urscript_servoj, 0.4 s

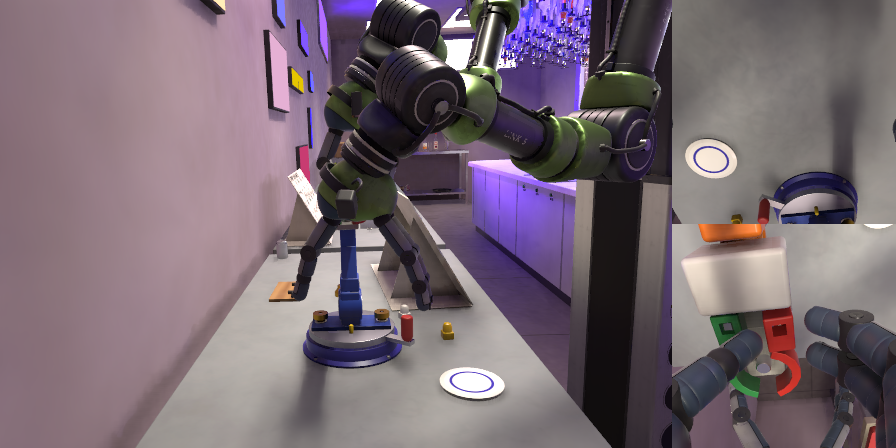R joints -45 33 83 -32 -90 -124, 555 177 332, 3 9 -100, -96 28 0, 25, tips 0 -21 145, 12 20 147, -12 20 147. L joints 16 16 93 28 -80 136, 602 321 233, 0 0 -100, 86 -50 0, 126, tips 0 75 145, 12 -74 147, -12 -74 147. Torso joints 842. Base. Camera 762 854 415, -24 -95 -18, -97 25 -4
servoj([-0.7832, 0.5767, 1.4458, -0.5591, -1.5660, -2.1700]) # right
rq_move(205) # right
set_thumb([0.000, -0.021, 0.145]) # right
set_index([0.012, 0.020, 0.147]) # right
set_middle([-0.012, 0.020, 0.147]) # right
servoj([0.2846, 0.2809, 1.6170, 0.4933, -1.3965, 2.3684]) # left
rq_move(0) # left
set_thumb([0.000, 0.075, 0.145]) # left
set_index([0.012, -0.074, 0.147]) # left
set_middle([-0.012, -0.074, 0.147]) # left
set_torso([0.842])
set_base([0.000, 0.000, 0.0000])

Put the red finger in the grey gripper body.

servoj([-0.7968, 0.5571, 1.4862, -0.5651, -1.5903, -2.1709]) # right
set_thumb([0.000, -0.022, 0.145]) # right
